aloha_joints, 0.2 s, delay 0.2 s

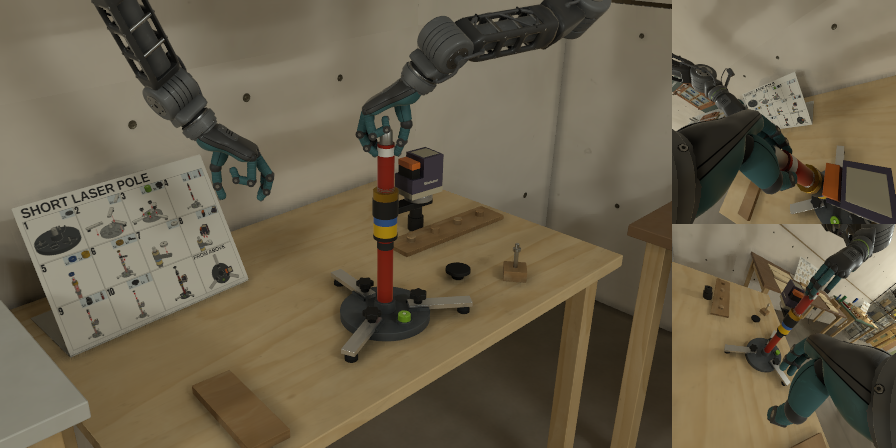R joints -26 96 -76 122 -100 -34 129, 28 -356 294, 0 0 -100, 62 78 0, 57, tips 15 11 124, 24 82 125, 7 83 125, -10 40 66. L joints 47 10 -94 103 75 -66 -55, 173 -129 363, 0 0 -100, 80 59 0, 24, tips 16 -25 124, 24 -64 125, 7 -64 126, -10 -43 56. Torso joints 635. Base. Camera 1109 -988 805, -71 56 -42, 63 78 -2
[0.817, 0.169, -1.645, 1.794, 1.317, -1.148, -0.961, 0.25, 0.016, -0.025, 0.124, 0.024, -0.064, 0.125, 0.007, -0.064, 0.126, -0.010, -0.043, 0.056, -0.461, 1.678, -1.323, 2.131, -1.752, -0.588, 2.251, 0.59, 0.015, 0.011, 0.124, 0.024, 0.082, 0.125, 0.007, 0.083, 0.125, -0.010, 0.040, 0.066, 0.635, 0.000, 0.000, 0.000]

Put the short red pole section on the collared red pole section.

[0.816, 0.169, -1.644, 1.795, 1.317, -1.148, -0.962, 0.27, 0.016, -0.023, 0.124, 0.024, -0.066, 0.125, 0.007, -0.067, 0.126, -0.010, -0.043, 0.056, -0.460, 1.677, -1.323, 2.130, -1.752, -0.588, 2.251, 0.59, 0.014, 0.010, 0.124, 0.023, 0.083, 0.125, 0.007, 0.083, 0.125, -0.010, 0.040, 0.066, 0.635, 0.000, 0.000, 0.000]
